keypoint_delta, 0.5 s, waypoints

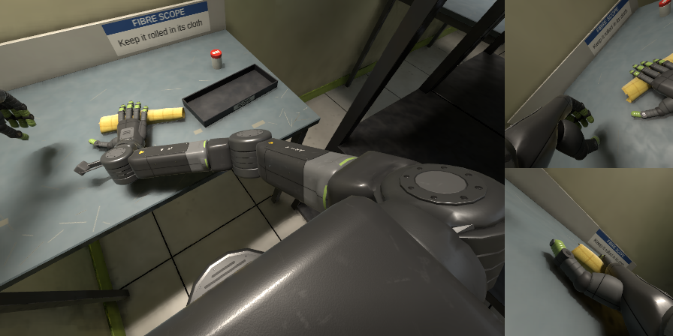R -347 542 422, -11 87 48, -27 -49 83, 88, tips 115 46 47, 27 144 95, 4 154 102, -18 145 97, -40 124 83. L -519 391 322, 0 100 0, 26 0 -96, 26, tips 15 -26 124, 21 -67 125, 4 -67 125, -12 -67 122, -27 -69 109. Base. Camera 1323, 4 86 50, 100 -4 0

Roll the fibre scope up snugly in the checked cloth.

R484497553499498501501505494t500500500i500499502m500499501r500500501l500499501 L500500500498501505501501496t500500500i500500500m500500500r500500500l500499500 B500500500
